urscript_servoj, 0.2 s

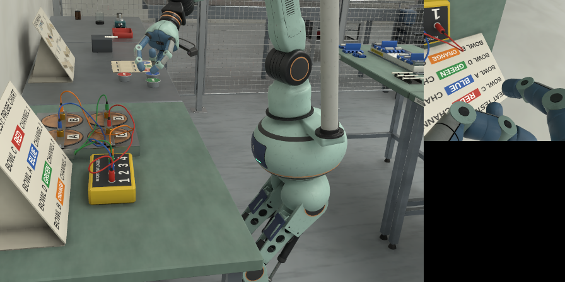R joints -18 0 111 62 32 -91, 475 283 331, 43 66 -62, 26 56 78, 26, tips 0 28 102, 15 9 147, -15 9 146. Torso joints 266. Base. Camera 641 1574 689, -24 -89 -39, -97 24 5
servoj([-0.3146, 0.0079, 1.9417, 1.0800, 0.5604, -1.5963])
rq_move(208)
set_thumb([0.000, 0.028, 0.102])
set_index([0.015, 0.009, 0.147])
set_middle([-0.015, 0.009, 0.146])
set_torso([0.266])
set_base([0.000, 0.000, 0.0000])

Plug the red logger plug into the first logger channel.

servoj([-0.3017, -0.0397, 2.0451, 1.1641, 0.5482, -1.7023])
rq_move(218)
set_thumb([0.000, 0.000, 0.133])
set_index([0.022, 0.013, 0.147])
set_middle([-0.022, 0.013, 0.146])
